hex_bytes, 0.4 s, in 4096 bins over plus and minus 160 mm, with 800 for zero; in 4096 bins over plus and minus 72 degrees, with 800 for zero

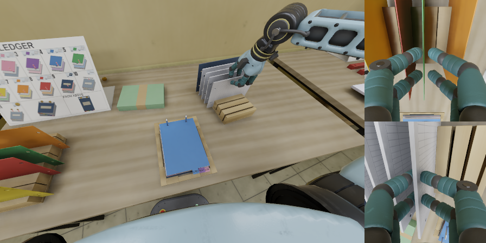R 223 306 431, -11 95 31, 32 33 -89, 0, tips 19 -13 133, 19 0 124, -19 0 125, -19 -14 132. L -523 266 116, 0 100 0, -21 0 98, 6, tips 18 11 131, 19 -11 131, -19 -12 131, -19 12 131. Base. Camera 446, 0 80 59, 100 0 0

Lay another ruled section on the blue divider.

80974D61D800800800FFF8008008008008008008008008008008008007FD7FE7FD800800800F22800800800800800800800800800800800800800800800
